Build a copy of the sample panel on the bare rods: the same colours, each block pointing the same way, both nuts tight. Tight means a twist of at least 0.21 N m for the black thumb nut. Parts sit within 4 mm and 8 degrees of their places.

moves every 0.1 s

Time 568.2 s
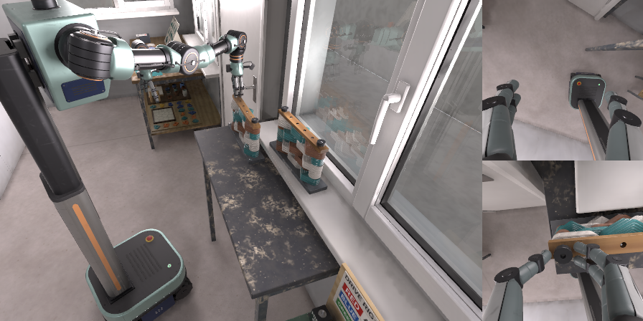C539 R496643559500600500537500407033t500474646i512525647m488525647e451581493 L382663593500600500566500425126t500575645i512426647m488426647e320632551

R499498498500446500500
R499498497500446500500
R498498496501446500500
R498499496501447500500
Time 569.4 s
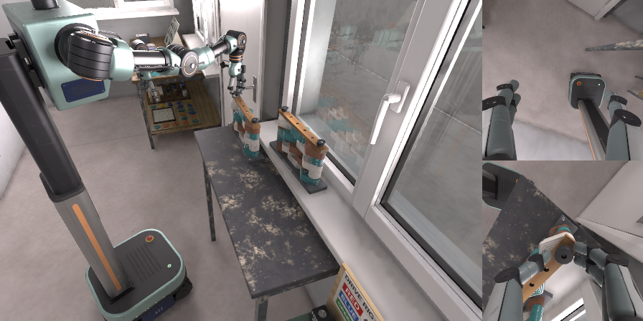C539 R496643558500600500548500588033t500474646i512525647m488525647e450584493 L382663593500600500566500425126t500575645i512426647m488426647e320632551

R500498497500446500500
R500499497500446500500
R500499497500446500500
R500499497500446500500
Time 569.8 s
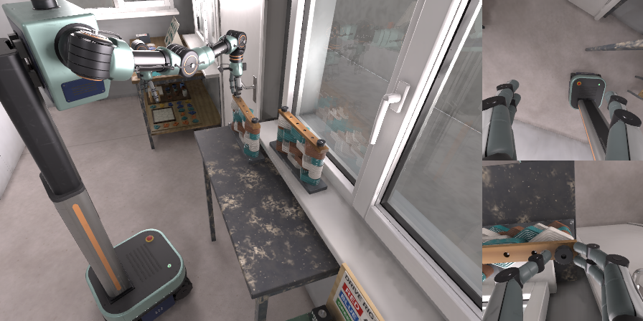C539 R497643558500600500462501593033t500474646i512525647m488525647e450584493 L382663593500600500566500425126t500575645i512426647m488426647e320632551

R500499497500446500500
R499499498500446500500
R499499498500447500500
R499498498500447500500
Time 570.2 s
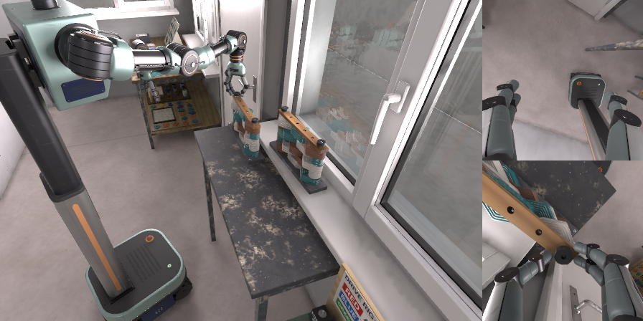C539 R497643558500600500408501538033t500474646i512525647m488525647e450583493 L382663593500600500566500425126t500575645i512426647m488426647e320632551

R499498498500446500500
R499498498500445500500
R499499498500451500500
R499499498500462500500
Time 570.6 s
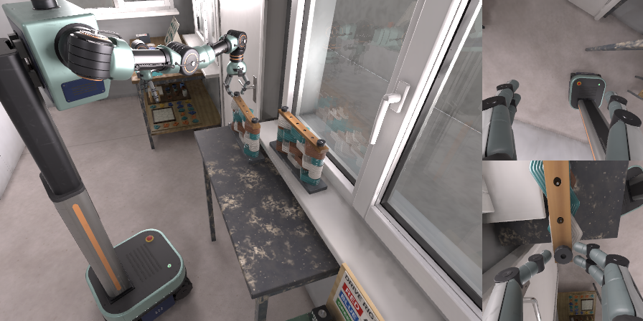C539 R497643559500600500404500471033t500474646i512525647m488525647e451582493 L382663593500600500566500425126t500575645i512426647m488426647e320632551

R498499498500475500500
R499499498501488500500
hold
R499499497500500500500
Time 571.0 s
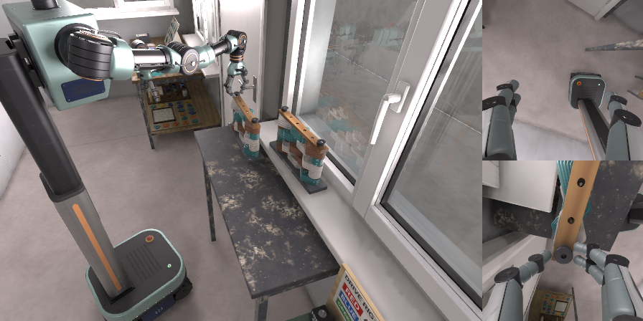C539 R497643559500600500417500444033t500474646i512525647m488525647e451582493 L382663594500600500566500425126t500575645i512426647m488426647e320632551

hold
hold
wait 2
R499498497t500504500i500495500m500496500
Rt500505500m500495500
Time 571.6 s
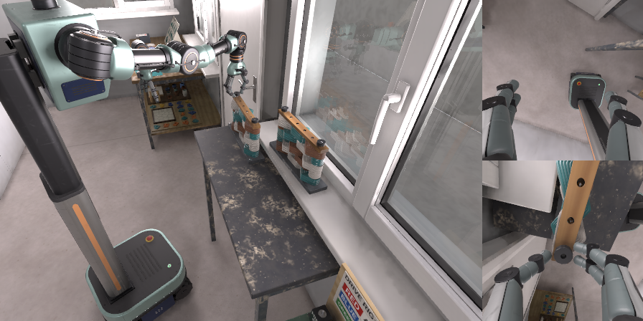C539 R497643559500600500417500444032t500475646i512524647m488524647e451581493 L382663593500600500566500425126t500575645i512426647m488426647e320632551

Rt500505500i500495500m500495500
Rt500505500i500495500m500495500
Rt500505500i500495500m500495500
Rt500500499i500494500m500495500
